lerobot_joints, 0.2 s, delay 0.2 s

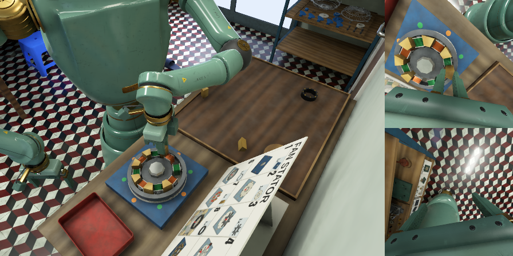R joints 70 71 -125 119 -155 54 -92, 250 -350 686, 0 0 -100, -49 -87 0, 108. L joints 76 10 -76 95 113 -126 -8, 441 -9 906, 0 1 -100, -74 67 0, 18. Torso joints 305. Base. Camera 863 -155 1491, -57 33 -75, 48 88 1
{"right_j1.pos": 70.0, "right_j2.pos": 70.7, "right_j3.pos": -125.2, "right_j4.pos": 118.8, "right_j5.pos": -155.2, "right_j6.pos": 54.4, "right_j7.pos": -92.0, "right_grip.pos": 98, "left_j1.pos": 76.0, "left_j2.pos": 9.7, "left_j3.pos": -76.4, "left_j4.pos": 94.6, "left_j5.pos": 112.5, "left_j6.pos": -126.0, "left_j7.pos": -7.7, "left_grip.pos": 16, "t1.pos": 305.4, "forward.pos": 0.0, "left.pos": 0.0, "turn_left.pos": 0.0}

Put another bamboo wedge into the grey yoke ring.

{"right_j1.pos": 70.0, "right_j2.pos": 70.7, "right_j3.pos": -125.2, "right_j4.pos": 118.8, "right_j5.pos": -155.2, "right_j6.pos": 54.4, "right_j7.pos": -91.9, "right_grip.pos": 98, "left_j1.pos": 74.8, "left_j2.pos": 9.6, "left_j3.pos": -76.5, "left_j4.pos": 94.1, "left_j5.pos": 111.0, "left_j6.pos": -125.4, "left_j7.pos": -8.6, "left_grip.pos": 9, "t1.pos": 305.4, "forward.pos": 0.1, "left.pos": -0.1, "turn_left.pos": 0.0}
